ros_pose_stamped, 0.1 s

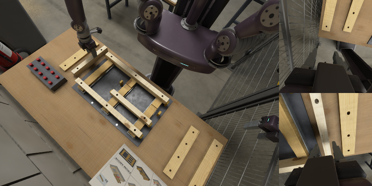R 238 -462 78, 0 0 -100, -24 -97 0, 44. L 298 458 232, 0 1 -100, -19 -98 -1, 55. Base. Camera 582 7 768, -34 -11 -93, -47 88 7
right_pose: {position: {x: 0.2376, y: -0.4616, z: 0.0784}, orientation: {x: -0.993, y: 0.119, z: -0.001, w: 0.000}}
right_gripper: {position: 0.0443}
left_pose: {position: {x: 0.2981, y: 0.4577, z: 0.2319}, orientation: {x: -0.996, y: 0.093, z: 0.001, w: 0.003}}
left_gripper: {position: 0.0547}
base: {forward: 0.0000, left: 0.0000, turn_left: 0.000}

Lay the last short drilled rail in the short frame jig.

right_pose: {position: {x: 0.2378, y: -0.4619, z: 0.0783}, orientation: {x: -0.993, y: 0.118, z: -0.001, w: 0.001}}
left_pose: {position: {x: 0.2979, y: 0.4579, z: 0.2319}, orientation: {x: -0.996, y: 0.093, z: 0.001, w: 0.003}}
base: {forward: -0.0002, left: 0.0001, turn_left: 0.000}
